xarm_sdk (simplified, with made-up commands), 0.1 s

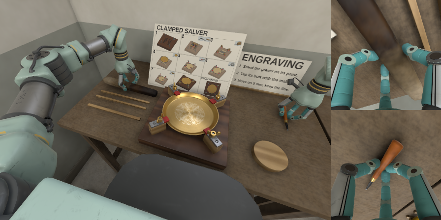R 618 -398 817, 0 0 -100, -9 -100 0, 8, tips 0 -20 147, 5 5 143, -8 4 143. L 611 371 828, 0 -1 -100, -100 8 0, 40, tips 0 41 147, 16 -13 143, -18 -13 145. Base. Head 16 49. Camera 102 22 1288, 63 18 -76, 27 -96 0
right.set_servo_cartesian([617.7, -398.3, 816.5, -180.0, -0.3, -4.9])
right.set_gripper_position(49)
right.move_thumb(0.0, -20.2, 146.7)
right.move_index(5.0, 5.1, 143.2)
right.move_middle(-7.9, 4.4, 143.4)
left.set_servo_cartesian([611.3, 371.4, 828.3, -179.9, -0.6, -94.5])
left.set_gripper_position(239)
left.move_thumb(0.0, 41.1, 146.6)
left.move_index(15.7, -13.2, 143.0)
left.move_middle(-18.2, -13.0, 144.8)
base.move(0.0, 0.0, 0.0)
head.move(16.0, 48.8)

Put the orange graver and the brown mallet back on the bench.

right.set_servo_cartesian([617.4, -399.1, 816.1, -180.0, -0.2, -5.0])
right.set_gripper_position(0)
right.move_thumb(0.0, 6.9, 130.8)
right.move_index(1.2, -13.0, 135.3)
right.move_middle(-4.6, -9.7, 138.0)
left.set_servo_cartesian([611.4, 371.6, 821.2, -179.7, -0.1, -94.7])
left.set_gripper_position(149)
left.move_thumb(0.0, 3.9, 131.6)
left.move_index(15.5, 9.7, 137.6)
left.move_middle(-13.6, 9.3, 136.5)
base.move(-0.2, -0.1, 0.0)
